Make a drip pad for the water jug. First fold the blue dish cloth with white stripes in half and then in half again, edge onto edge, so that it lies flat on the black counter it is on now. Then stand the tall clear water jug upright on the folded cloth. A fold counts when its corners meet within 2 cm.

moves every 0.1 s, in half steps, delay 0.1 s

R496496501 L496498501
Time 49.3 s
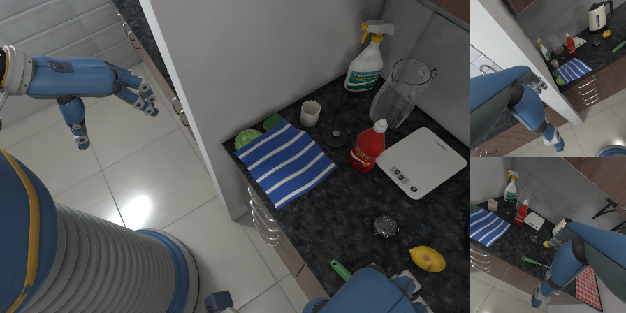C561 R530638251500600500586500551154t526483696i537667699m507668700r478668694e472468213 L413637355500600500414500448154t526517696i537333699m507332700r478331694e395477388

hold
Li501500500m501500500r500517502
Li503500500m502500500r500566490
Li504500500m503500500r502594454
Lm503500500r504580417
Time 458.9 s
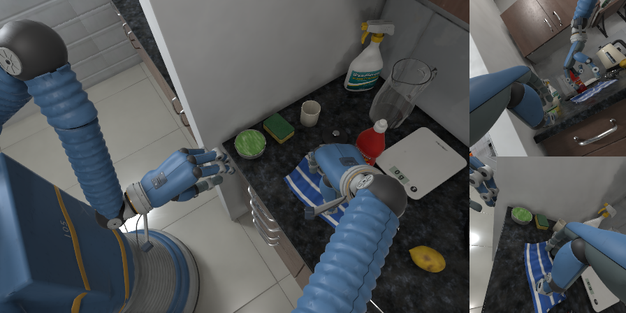C561 R544692329500600499499501600100t526512698i542638700m511638699r482565607e484602215 L471689342565564540445577467034t526455698i542395700m511396699r481436606e398578354

R497492497502550500500e479450493
R497494497502550500500e476440506
R497494497500550500500
R496496499499550498500
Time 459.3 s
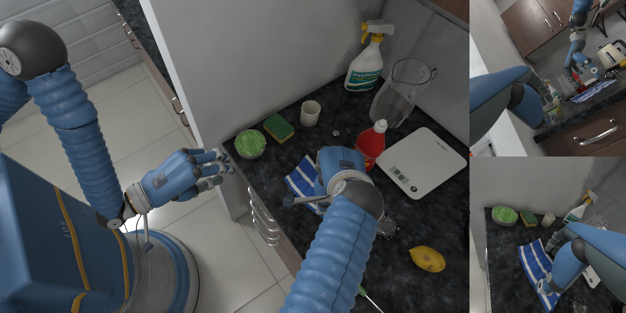C561 R544692328500600500527500596100t526512698i542638700m511638699r482565607e480593211 L471689342565564540445577467034t526455698i542395700m511396699r481436606e398578354

R496494499499550498500
R496494499499550498500
R497494497499550498500
R497494495496550499500
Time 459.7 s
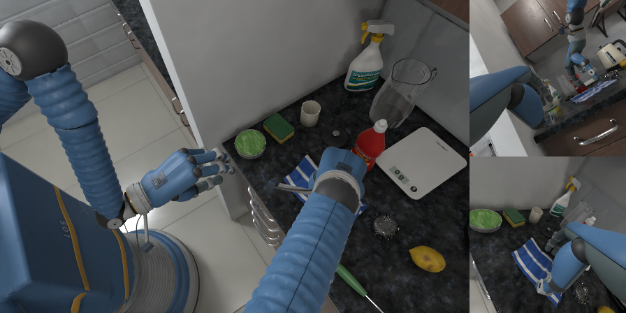C561 R543692328499600501553500585100t526512698i542638700m511638699r482565607e472578218 L471689342565564540445577467034t526455698i542395700m511396699r481436606e398578353

R499494496496550499500
R500496498496550499500
R500498498497550497500
R500498500497550497500
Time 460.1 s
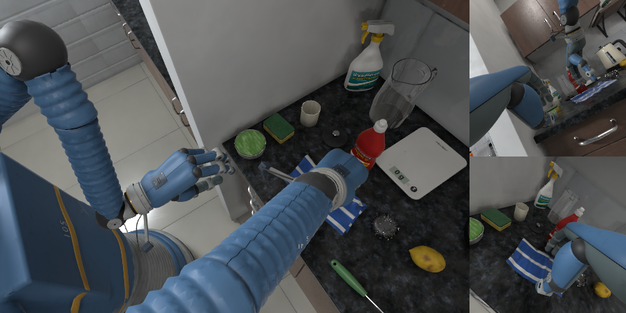C561 R544692327499600501575500567100t526512698i542638700m511638699r482565607e461563235 L471689342565564540445577467034t526455698i542395700m511396699r481436606e398578353

R500498500495550497500
R502498500497550497500
R503500503495550497500
R503500503497552497500
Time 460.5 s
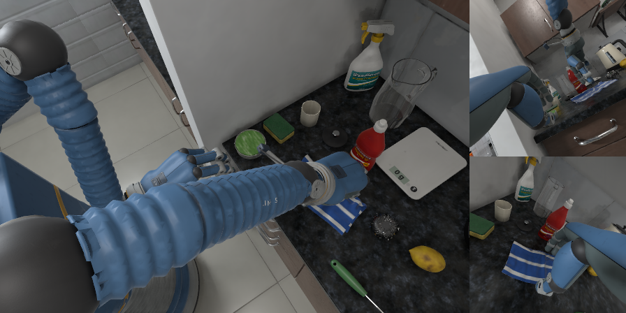C561 R544692327499600501590500543100t526512698i542638700m511638699r482565607e447557257 L471689342565564540445577467034t526455698i542395700m511396699r481436606e398578353

R503500505496552499500e445528622
R501502504496552499500
R501502504496550499500
R499504504496550499500
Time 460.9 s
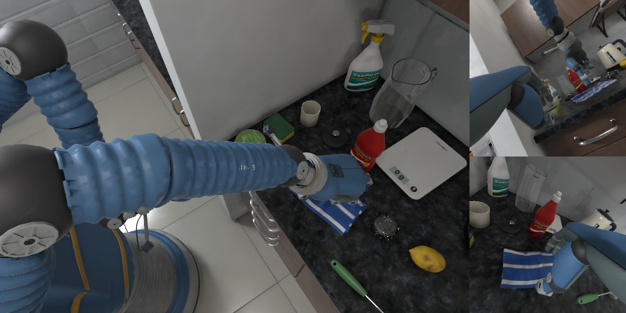C561 R545693327499600501599501516100t526512698i542638700m511638699r482565607e437558276 L471689342565564540445577467034t526455698i542395700m511396699r481436606e398578353

R501504504497550497500
R499502504497550497500e478552579
R499502506497550497500e496550559
R499504504498550500500e513546538
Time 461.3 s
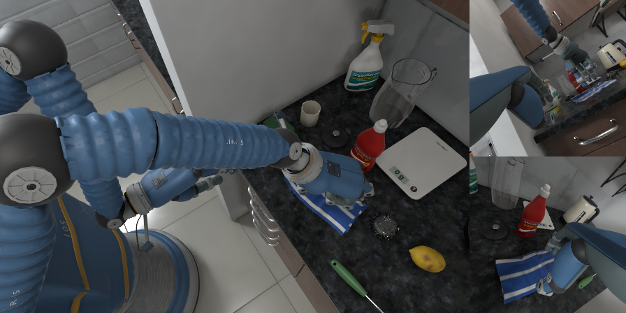C561 R546693327499600501599501488100t526512698i542638700m511638699r482565607e430564290 L471689342565564540445576467034t526455698i542395700m511396699r481436606e398578353

R501504504498550500500e529544524
R501504502498550500500e542544513
R501504502498546500500e549542504
R500500502498534500500
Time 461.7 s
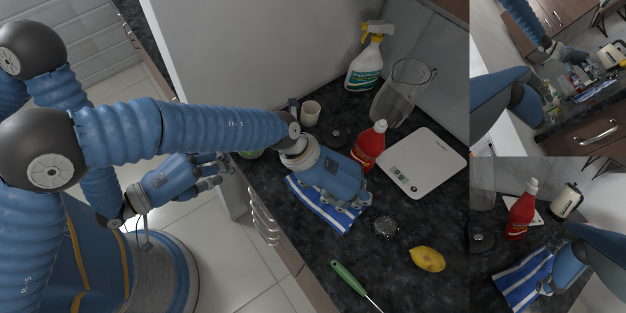C561 R547694328500600500592500460100t526512698i542638700m511638699r482565607e431569295 L471689342565564540445577467034t526455698i542395700m511396699r481436606e398578353

hold
hold
hold
hold
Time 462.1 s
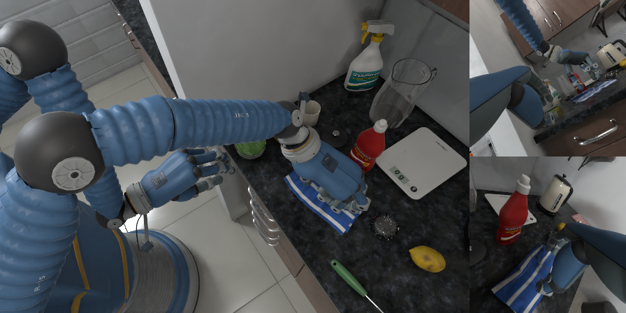C561 R547695328500600499584500446100t526512698i542638700m511638699r482565607e434572295 L471689342565564540445577467034t526455698i542395700m511396699r481436606e398578353

R498520500e534518488
R499542498e548526481
R499554498e554530481
R498546500e545530486
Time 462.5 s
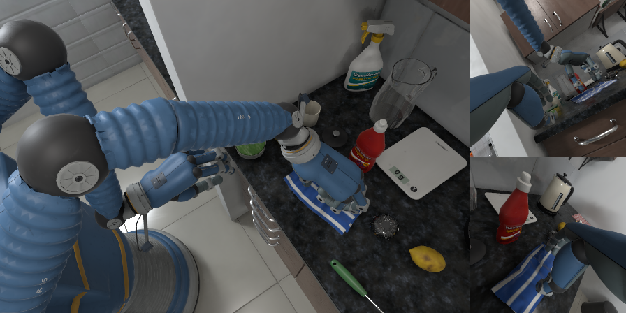C561 R547697327500600499585500447100t526512698i542638700m511638699r482565607e437572294 L471689342565564540445577467034t526455698i542395700m511396699r481436606e398578353

R498526501
hold
R496500501
hold
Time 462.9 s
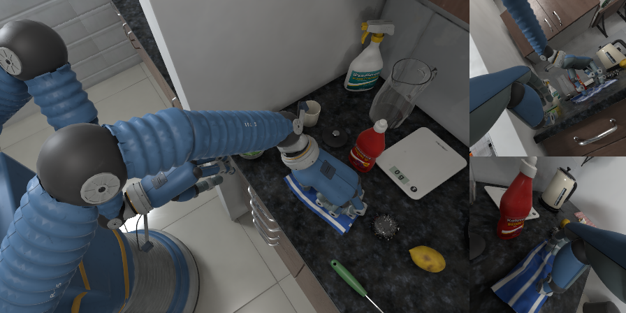C561 R547704327500600499585500447100t526512698i542638700m511638699r482565607e441575292 L471689342565564540445577467034t526455698i542395700m511396699r481436606e398578353

hold
hold
R498500501
R498502501
R498504501
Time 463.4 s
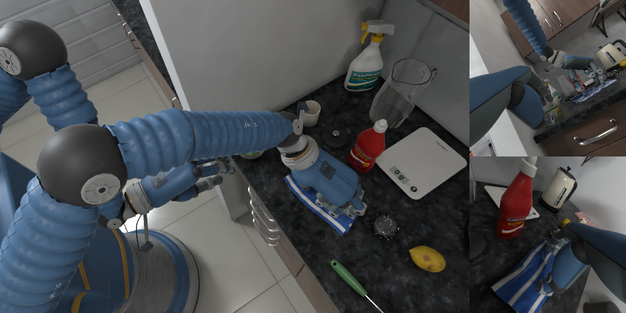C561 R547704327500600499585500447100t526512698i542638700m511638699r482565607e441575292 L471689342565564540445577467034t526455698i542395700m511396699r481436606e398578353

R496504499
R496504499
hold
hold
R496504501500498500500t500500499
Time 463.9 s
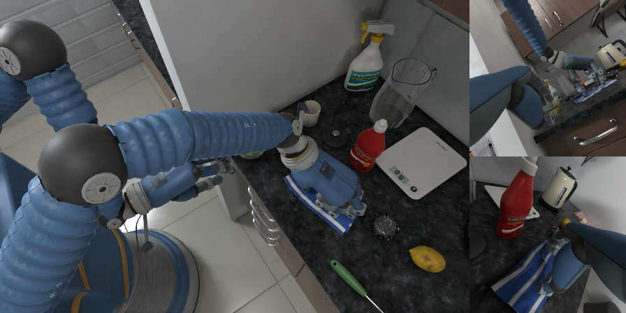C561 R547705327500600499585500447100t526512698i542638700m511638699r482565607e441575292 L471689342565564540445577467034t526455698i542395700m511396699r481436606e398578353

R494504500500490500500
R492504500500480500500
R490502500500472500500
R490502500502466500500m500500501
R489502501502466500500
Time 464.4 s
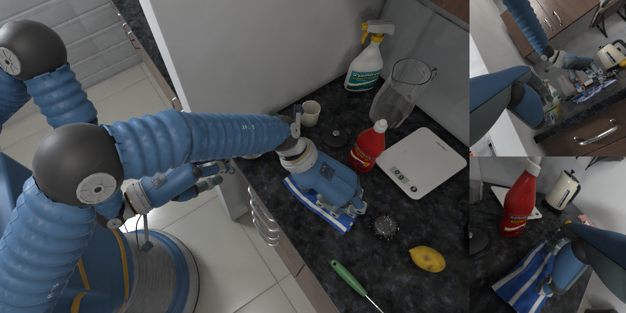C561 R547705327500600499589499454100t527512697i542638700m511638699r482565607e440574291 L471689342565564540445577467034t526455698i542395700m511396699r481436606e398578353

R489502501502464500500t499500501
R487502503500466500500
R487502501500466502500
R487502501500466502500m500501500
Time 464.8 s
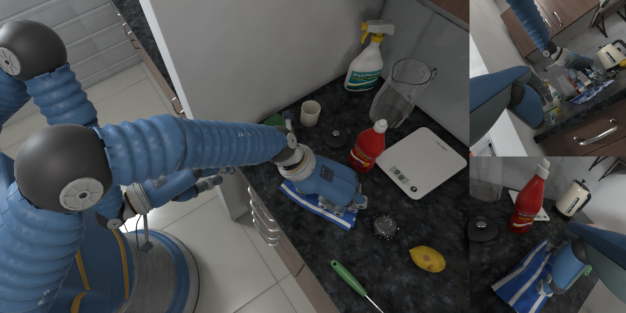C561 R546705327501600499596499471100t527512698i542638700m511637700r482565607e439569288 L471689342565564540445577467034t526455698i542395700m511396699r481436606e398578353

R490502500502466500500
R489502501502466500500
R489502501502466500500
R489502501500466500500
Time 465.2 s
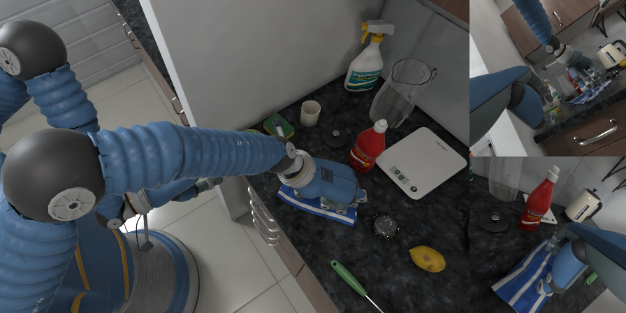C561 R545705328501600499599499490100t526512698i542638700m511638700r482565607e439566284 L471689342565564540445577467034t526455698i542395700m511396699r481436606e398578353

R489502501500466500500
R489502501500464500500
R491502502502466500500
R491502502500466500500m501500500
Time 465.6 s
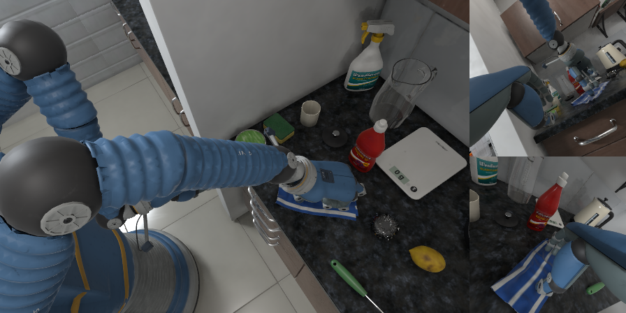C561 R544705328501600499600499508100t526512698i542638700m511638700r482565607e441564280 L471689342565564540445577467034t526455698i542395700m511396699r481436606e398578353

R491502502500466500500t500501499
R491502504500466500500
R491502504502464500500
R491502504501464502500m500500501
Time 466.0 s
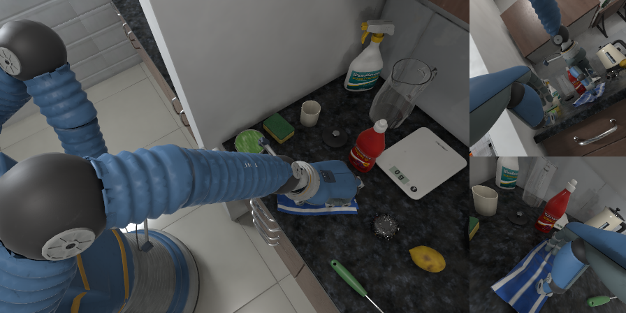C561 R544705328501600499596499527100t527512698i542638700m511638699r482565607e444563273 L471689342565564540445577467034t526455698i542395700m511396699r481436606e398578353

R491502504501464502500
R491502502500466502500t499499501
R489504501501466502500
R487504501501466502500t500499500
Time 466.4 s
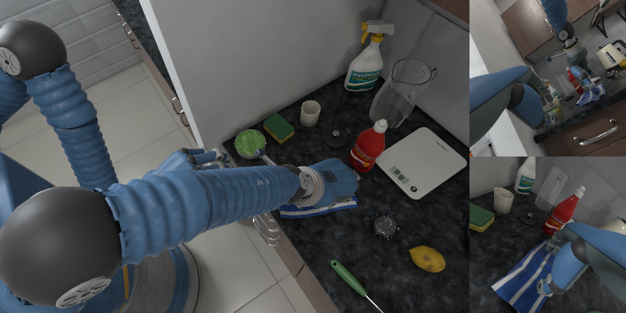C561 R543705329501600499589499545099t526512698i542638700m511637700r482565607e451563263 L471689342566564540445577467034t526455698i542395700m511396699r481436606e398578353

R485504502501466502500m500501500
R482504499501466502500
R478504497501466502500
R476504496501464502500
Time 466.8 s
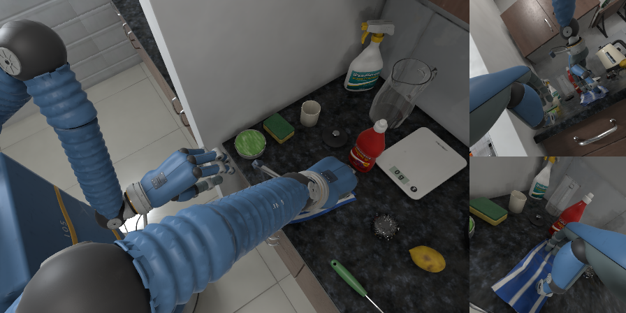C561 R542705329502600499580499560100t526512698i542638700m511638700r482565607e459565249 L471689342566564540445577467034t526455698i542395700m511396699r481436606e398578354

R477504494501466502500
R481504495501476502500t500500501
R487504495501486502500
hold
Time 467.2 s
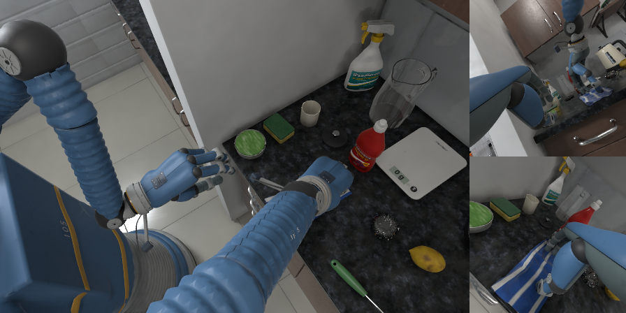C561 R539705329502600499568499573100t526512698i542638700m511638699r482565607e467571232 L471689342566564540445577467034t526455698i542395700m511396699r481436606e398578354

hold
hold
R494504499
R490504498
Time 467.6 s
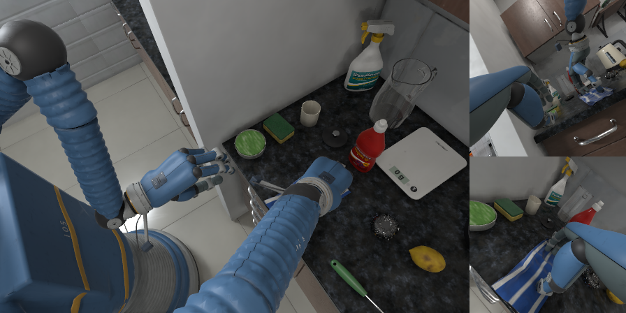C561 R539705329501600500566499575100t526513698i542638700m511638700r482565607e469573229 L471689342565564540445577467034t526455698i542395700m511396699r481436606e398578354

R482504491
R473504485t500498499
R466504481
R464502481
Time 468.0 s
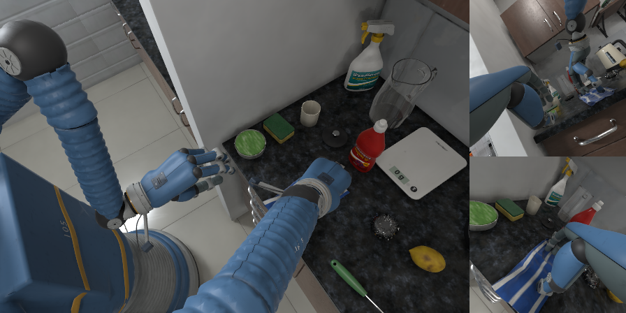C561 R537705328501600500566499575100t526513698i542638700m511638700r482565607e468572228 L471689342565564540445577467034t526455698i542395700m511396699r481436606e398578354

R463502482m500499500
R466504481
R466504481
R464504481
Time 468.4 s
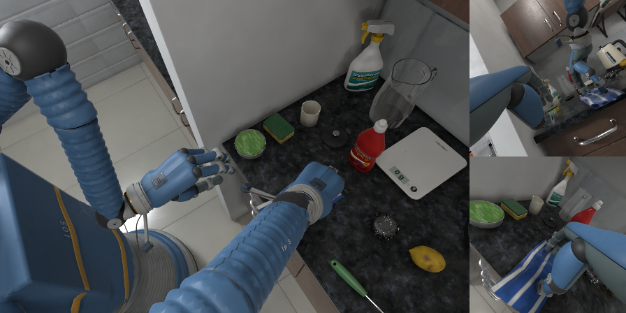C561 R532705325501600501566499575101t526511697i542638700m511638700r482565607e464566231 L471689342565564540445577467034t526455698i542395700m511396699r481436606e398578354

R464504481t501500501
R469504484
R478504490
hold
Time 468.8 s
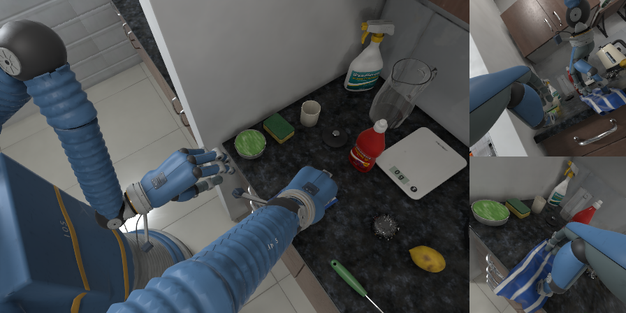C561 R528705322501600501566499575100t526512698i542638700m511638700r482565607e459561234 L471689342565564540445577467034t526455698i542395700m511396699r481436606e398578354

hold
hold
hold
hold
hold
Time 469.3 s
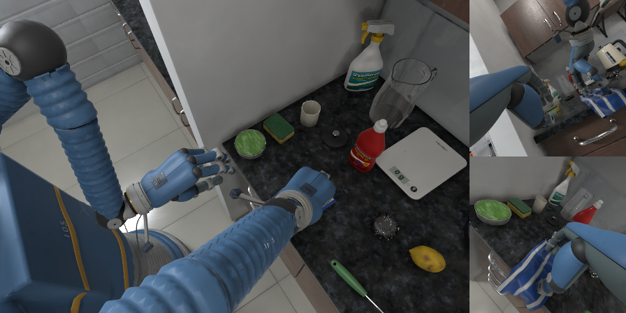C561 R527705322501600500566499575100t526512698i542638700m511638699r482565607e458561234 L471689342565564540445577467034t526455698i542395700m511396699r481436606e398578354

hold
R498504500
R502504500
R503504503t502499500
R505504503
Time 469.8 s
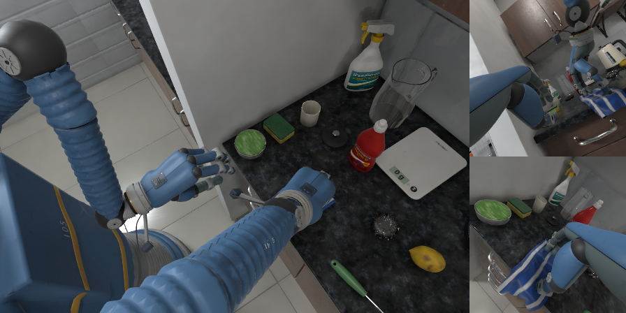C561 R527705322501600500566500575100t526512698i542638700m511637699r482565607e459561234 L471689342565564540445577467034t526455698i542395700m511396699r481436606e398578354

Rt501500499m500500501
hold
Rt500502499m500501501
Rm500502501
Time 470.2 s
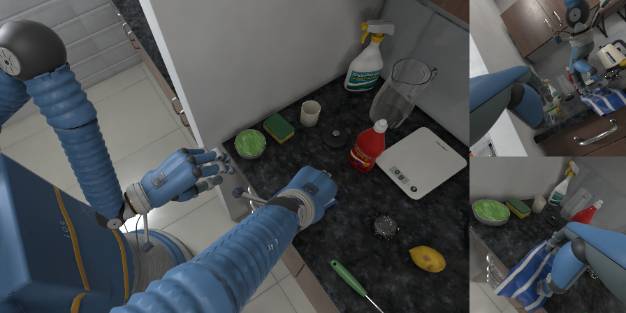C561 R528705322501600500566499575100t528511698i542638700m511636699r482565607e460562233 L471689342565564540445577467034t526455698i542395700m511396699r481436606e398578354

Rt499501500m500503501
Rt499501501
Rm500503501
Rt499501501
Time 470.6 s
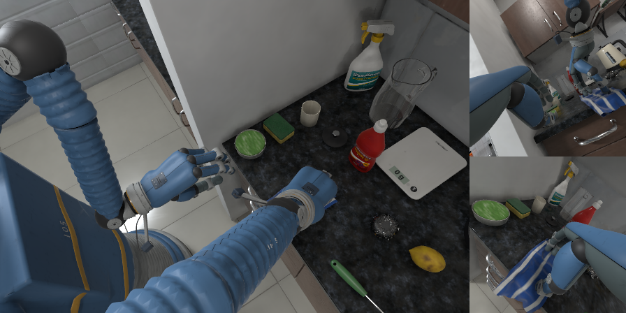C561 R528705322501600501566499575100t527511698i542638700m511637700r482565607e459562234 L471689342565564540445577467034t526455698i542395700m511396699r481436606e398578354

Rm499503500
R496502499t498501500 L495498503500500502500
R496486499 L477498509496504509500
R494468499m500502500 L458500518489506518500
R490452498502498499500 L440502526485510525500
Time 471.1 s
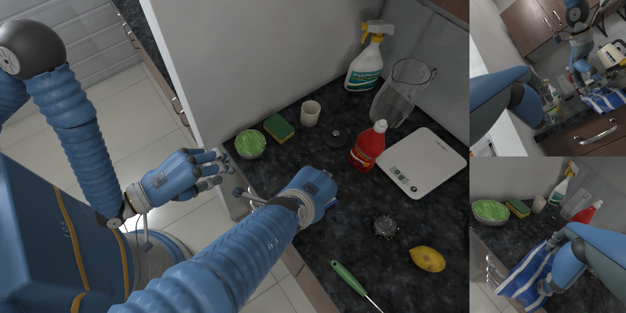C561 R528704322501600500566499575100t526512698i542638700m511639700r482565607e460562233 L470689343565565539444576467034t526455698i542395700m511396699r481436606e398578354

R484446496507494496500t501500500m501499500 L433502530482510531500
R479456493515488489500t501499500 L433504530484510531500
R478470490522482485500m500498500e462464528 L437504528484508529500
R474482487529478483500e460464552 L444510527484508529500
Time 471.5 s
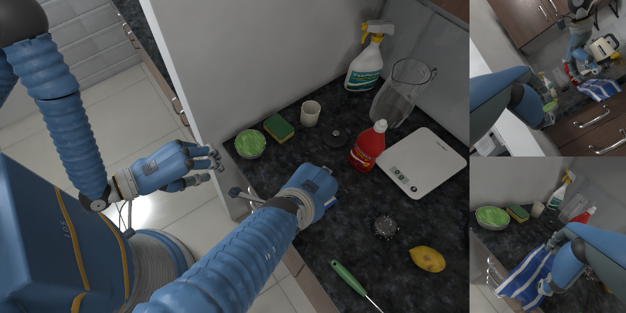C561 R527697322503600504564495577100t526512698i542638700m511639700r482565607e457559227 L461691346556577530432564465034t526455698i542395700m511395699r481436606e389569367

R472486487533478482500e478482538 L445514530484508529500
R469488484534476480500e504504501 L451522531484510531500
R470488480536476478500 L455530530485510533500
R468488480536474478500 L459538531485510533500
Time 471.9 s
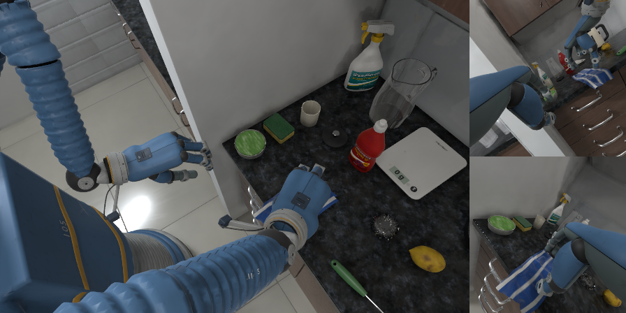C561 R524694321512597522552475581100t526512698i542638700m511638700r482565607e450553234 L452694350544587521421549464034t526455698i542395700m511396699r481436606e379562381

R468488480536474478500 L461540531485510533500
R473490485529480485500 L469534525487508526500
L479520517
R490496498507494498500 L488506507496502507500
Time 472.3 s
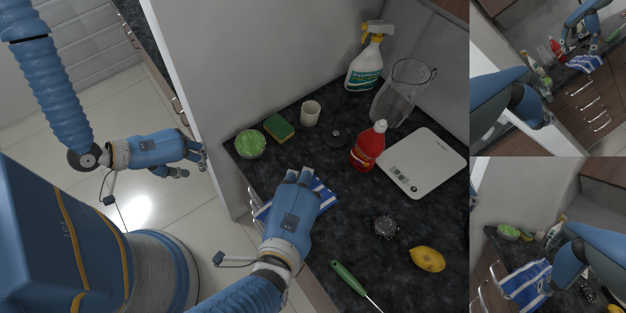C561 R520692319521588543536452580100t526512698i542638700m511638700r482565607e456558224 L445701355528595512411531466034t526455698i542395700m511396699r481436606e369561394

hold
hold
hold
Re512512493
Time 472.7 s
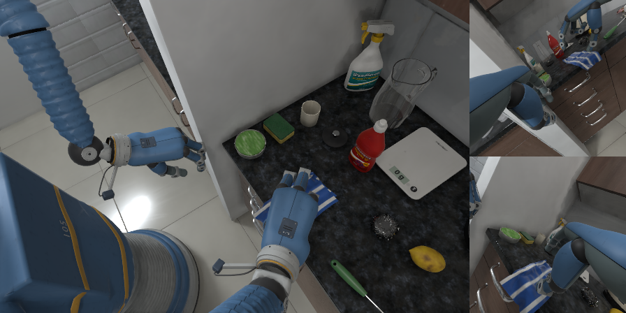C561 R519692319521586546534449579100t526512698i542638700m511638700r482565607e457559221 L444702355525596510410527466034t526455698i542395700m511396699r481436606e367560397

R498498501e521524456
Re530540415
Re535556387
Re536568375
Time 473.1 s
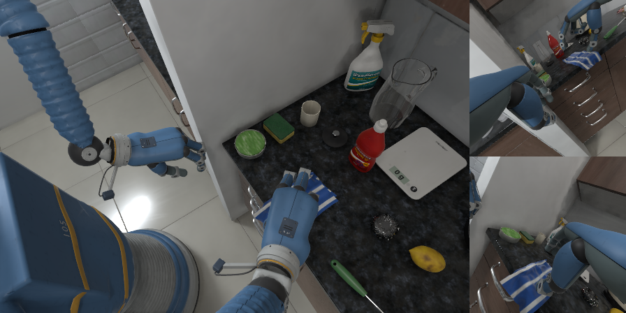C561 R519692319520587546534450580100t526512698i542638700m511638700r482565607e459561216 L444702355525596510410527466034t526455698i542395700m511396699r481436606e368560396

Re535576377
Re534584383
Re530588390
Re527590400
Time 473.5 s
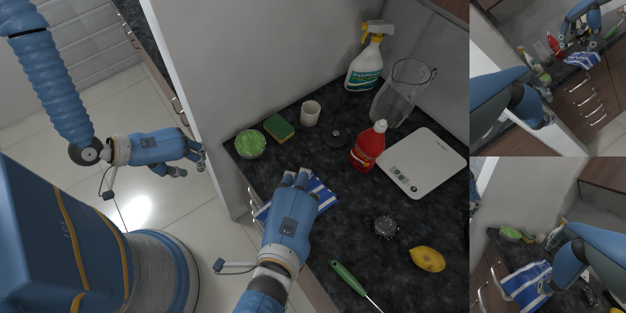C561 R520692319520587545534451580100t526512698i542638700m511638700r482565607e463570197 L444702355525596510410527466034t526455698i542395700m511396699r481436606e368560396

Re524590411
Re522588421
Re519584431
Re517580440
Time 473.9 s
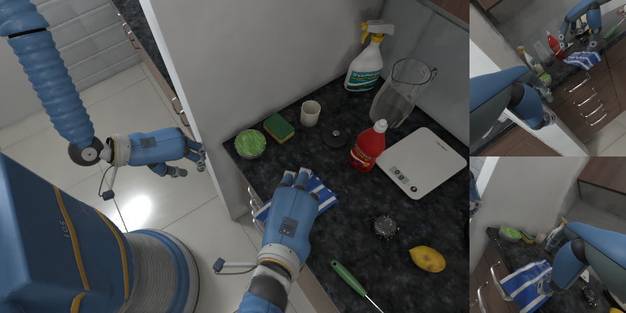C561 R520692319520587545534451580100t526512698i542638700m511638700r482565607e465581184 L444702355525596510410527466034t526455698i542395700m511396699r481436606e368560397

Re515574448
Re515572456
hold
Re511560464
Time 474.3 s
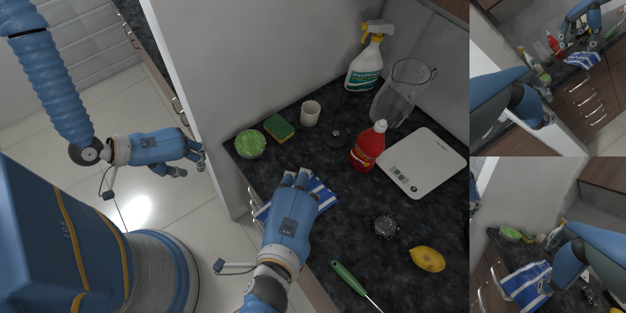C561 R520692319520587545534450580100t526512698i542638700m511638700r482565607e467590176 L444702355525596510410527466034t526455698i542395700m511396699r481436606e368560397

hold
Re509556471
hold
Re508550475
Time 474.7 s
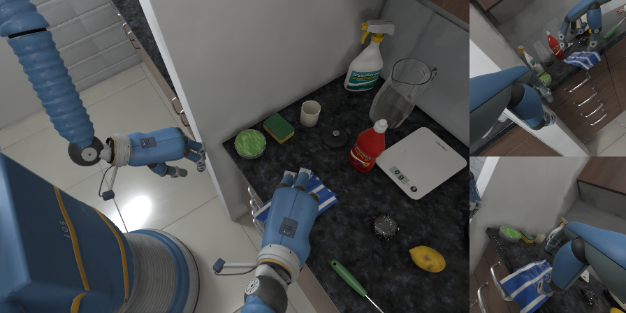C561 R520692319520587546534450580100t526512698i542638700m511638700r482565607e468596172 L444702355525596510410527466034t526455698i542395700m511396699r481436606e368560397

R496494501
Re509546482
hold
Re506542483
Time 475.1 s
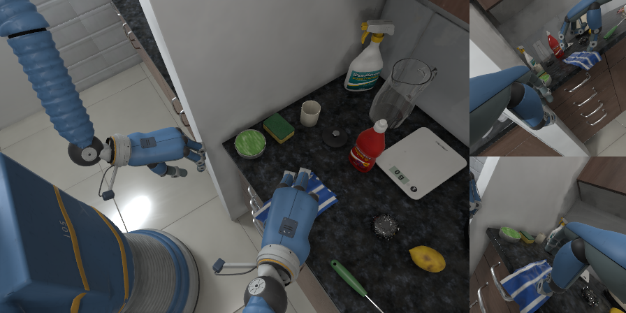C561 R519692319520587546534450580100t526512698i542638700m511638700r482565607e468601169 L444702355525596510410527466034t526455698i542395700m511396699r481436606e368560397

hold
Re506542485
hold
Re505538487
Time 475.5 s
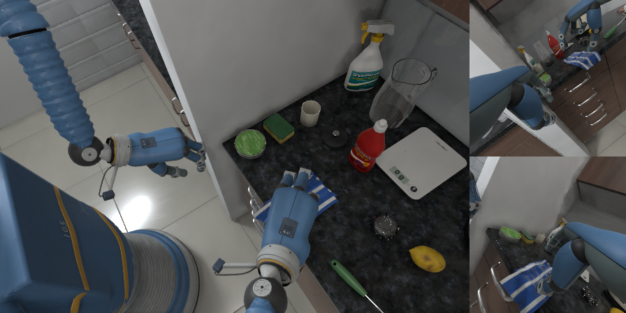C561 R519692319520587546534450580100t526512698i542638700m511638700r482565607e468605166 L444703355525596510410527466034t526455698i542395700m511396699r481436606e368560397

hold
Re505536489
hold
hold
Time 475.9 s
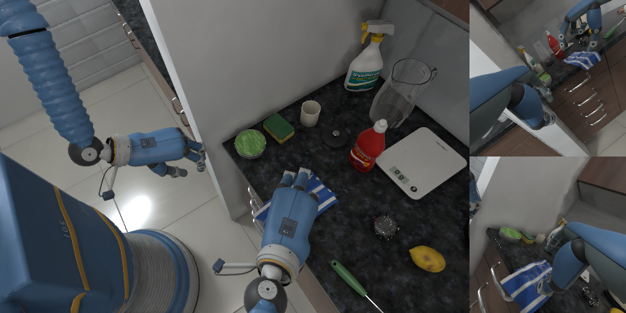C561 R519692319520587546534450580100t526512698i542638700m511638700r482565607e468609164 L444702355525596510410527466034t526455698i542395700m511396699r481436606e368560397

hold
hold
hold
R483502496507506496500t500503500i500496500m500496500e499548479
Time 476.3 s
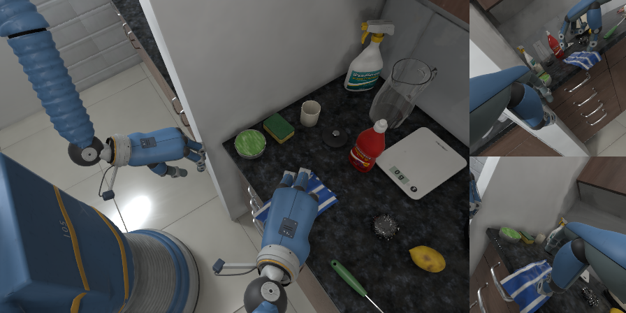C561 R519692319520586546534450580100t526512698i542638700m511638700r482565607e468612163 L444702355525596510410527466034t526455698i542395700m511396699r481436606e368560397

R472508489513514489500t500511500i500488500m500488500e492584459
R459514482520522485500t500511500i500488500m500488500e485614445
R456512477523528481500t500511500i500488500m500488500
R452510476528530480500t500509500i500488500m500488500
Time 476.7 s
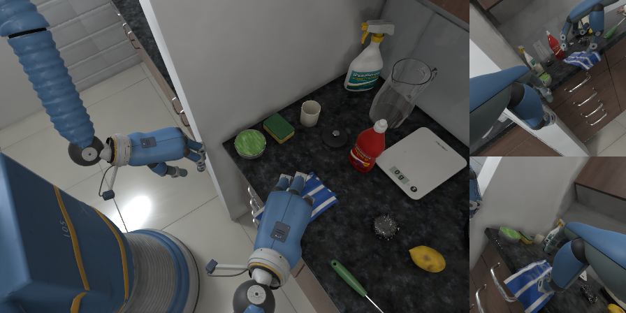C561 R517693318526584548536445575082t526520698i542628700m511628700r482565607e467620159 L444703355525596510410527466034t526455698i542395700m511396699r481436606e367560397

R450510477528532478500t500509500i500495500m500494500
R448514479531530477500t500508500i500495500m500494500
R448514479531530477500t500503499i500497500m500497499r500500499 L498498501
R447518481531530477500t500499500i500499500m500498500r500500499
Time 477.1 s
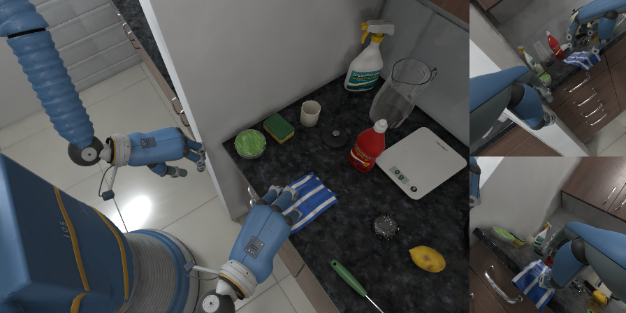C561 R511695314545572553541431559062t526531698i542619700m511618700r482565607e465635154 L444702355525596510410527466034t526455698i542395700m511396699r481436606e367560397

R449518483528532478500t500503499i500498499m500497499
R446526484526532478500t501514498i499494499m500493498r500500497
R444536486524532477500t500501500i500500501m501500500r500500501
R440554483524530477500t500498501i500501501m500503501e551606610
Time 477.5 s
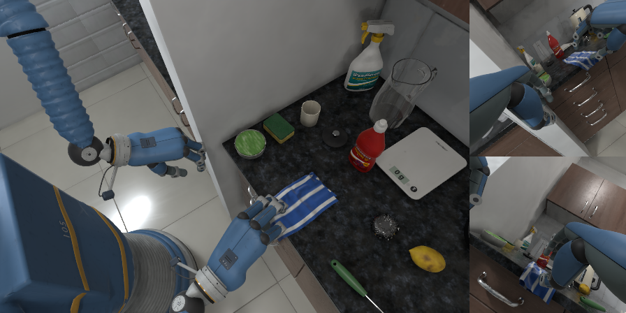C561 R504697310563556554540417539053t527536697i542615699m511613699r482565605e471645161 L444702355525596510410527466034t526455698i542395700m511396699r481436606e367560397

R433582481520528478500e539630617
R433594479516524479500
R448574485
R469542492
